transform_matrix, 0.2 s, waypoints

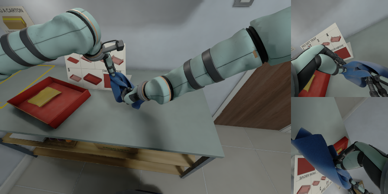R 503 142 991, 82 49 -31, -57 70 -43, 0, tips 13 32 106, 20 41 105, 6 41 107. L 530 198 1060, 4 -15 -99, -92 -39 3, 0, tips 12 -29 106, 19 -42 105, 2 -40 106. Base. Head 8 36. Camera 179 14 1312, 67 11 -73, 14 -99 -3
right matrix: -0.007 -0.574 0.819 0.503 -0.525 0.699 0.485 0.142 -0.851 -0.427 -0.306 0.991; gripper: 0.000; thumb: 0.013 0.032 0.106; index: 0.020 0.041 0.105; middle: 0.006 0.041 0.107
left matrix: 0.391 -0.920 0.037 0.530 -0.907 -0.392 -0.155 0.198 0.157 0.027 -0.987 1.060; gripper: 0.000; thumb: 0.012 -0.029 0.106; index: 0.019 -0.042 0.105; middle: 0.002 -0.040 0.106
base: 0.000 0.000 0.000
head: 0.138 0.629

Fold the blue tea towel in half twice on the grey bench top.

right matrix: 0.041 -0.569 0.822 0.503 -0.594 0.647 0.477 0.140 -0.803 -0.508 -0.312 0.996; thumb: 0.015 0.057 0.096; index: 0.016 0.028 0.099; middle: 0.004 0.032 0.102
left matrix: 0.296 -0.955 0.013 0.526 -0.941 -0.294 -0.168 0.203 0.164 0.038 -0.986 1.059; thumb: 0.015 -0.054 0.096; index: 0.016 -0.027 0.098; middle: 0.004 -0.034 0.101
base: 0.000 0.000 0.001
